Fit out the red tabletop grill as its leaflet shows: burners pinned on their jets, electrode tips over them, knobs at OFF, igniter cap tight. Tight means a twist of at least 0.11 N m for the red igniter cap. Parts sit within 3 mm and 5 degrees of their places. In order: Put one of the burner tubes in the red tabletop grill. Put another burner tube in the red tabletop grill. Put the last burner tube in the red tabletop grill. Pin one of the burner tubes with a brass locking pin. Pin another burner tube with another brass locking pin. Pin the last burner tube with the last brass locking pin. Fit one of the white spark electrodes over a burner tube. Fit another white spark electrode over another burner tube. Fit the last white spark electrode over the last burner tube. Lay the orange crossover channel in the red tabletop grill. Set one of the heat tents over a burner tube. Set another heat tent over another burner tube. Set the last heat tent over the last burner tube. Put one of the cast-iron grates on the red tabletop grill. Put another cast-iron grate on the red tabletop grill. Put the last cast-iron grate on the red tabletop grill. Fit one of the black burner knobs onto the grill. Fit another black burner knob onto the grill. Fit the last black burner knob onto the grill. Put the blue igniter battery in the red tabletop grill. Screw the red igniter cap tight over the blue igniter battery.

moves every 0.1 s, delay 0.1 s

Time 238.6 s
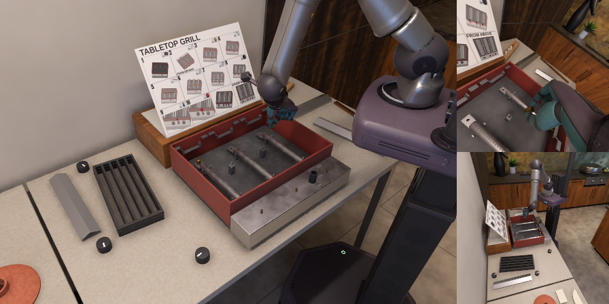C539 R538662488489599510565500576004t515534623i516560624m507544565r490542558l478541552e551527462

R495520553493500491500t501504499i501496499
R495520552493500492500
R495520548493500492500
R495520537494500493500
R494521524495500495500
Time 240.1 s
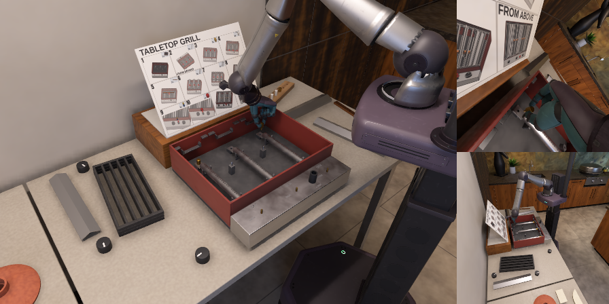C539 R532684517512599490565500576003t516535623i516560624m507544564r490542558l478541552e546553490

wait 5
R501499499
hold
hold
R500502500500500499500
R500506500
R499509501501499498500
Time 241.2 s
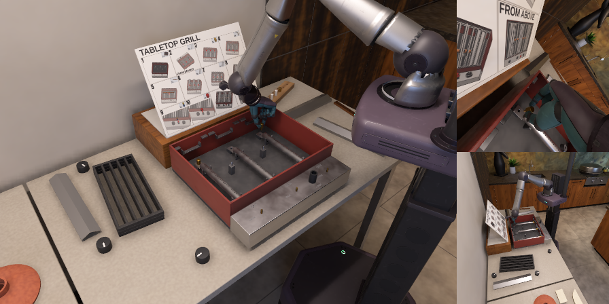C539 R532685517512599490565500576003t516534623i516560624m507544564r490542558l478541552e546553490

R499509502
R500508502
R500506501501500499500t499504500
hold
hold
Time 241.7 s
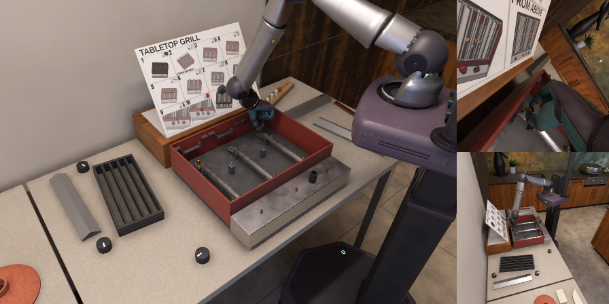C539 R531688518514599491564497576003t515534624i516560624m507544564r490542558l478541552e544557490

Rt500505499i501495499
Ri501494499
hold
Rt501505498
Rt501506498i501493498
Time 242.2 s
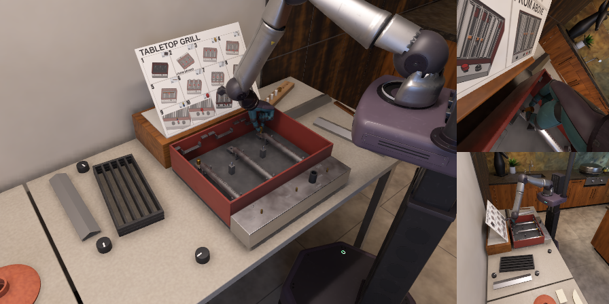C539 R531689518515599492564497576002t515535624i516559625m507544564r490542558l478541552e544558490

hold
hold
R501501500
hold
R502502501
